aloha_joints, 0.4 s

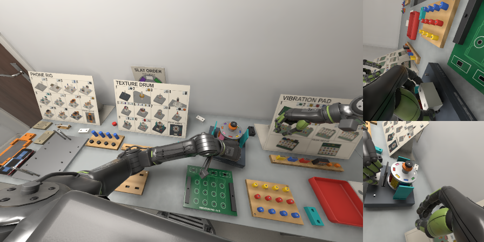R joints 77 67 -75 88 110 -65 -36, 501 -321 194, -7 6 -100, 61 80 0, 9, tips 16 35 125, 23 59 126, 6 58 125, -10 40 66, -21 39 60. L joints 36 10 -64 108 25 -65 -33, 413 -124 81, 58 -5 -81, 9 100 0, 33, tips 14 -14 124, 15 -79 126, 6 -45 63, -10 -43 55, -22 -42 51. Torso joints 442. Base. Camera 99 17 609, 64 17 -75, 25 -97 0
[0.636, 0.170, -1.110, 1.886, 0.445, -1.129, -0.569, 0.35, 0.014, -0.014, 0.124, 0.015, -0.079, 0.126, 0.006, -0.045, 0.063, -0.010, -0.043, 0.055, -0.022, -0.042, 0.051, 1.345, 1.168, -1.304, 1.533, 1.920, -1.130, -0.628, 0.09, 0.016, 0.035, 0.125, 0.023, 0.059, 0.126, 0.006, 0.058, 0.125, -0.010, 0.040, 0.066, -0.021, 0.039, 0.060, 0.442, 0.000, 0.000, 0.000]

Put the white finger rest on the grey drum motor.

[0.628, 0.174, -1.115, 1.880, 0.439, -1.117, -0.571, 0.19, 0.015, -0.031, 0.122, 0.016, -0.062, 0.123, 0.006, -0.044, 0.063, -0.010, -0.044, 0.055, -0.022, -0.042, 0.051, 1.345, 1.168, -1.304, 1.533, 1.920, -1.130, -0.628, 0.09, 0.015, 0.035, 0.125, 0.023, 0.058, 0.126, 0.006, 0.058, 0.125, -0.010, 0.040, 0.066, -0.021, 0.039, 0.060, 0.442, 0.000, 0.000, 0.000]
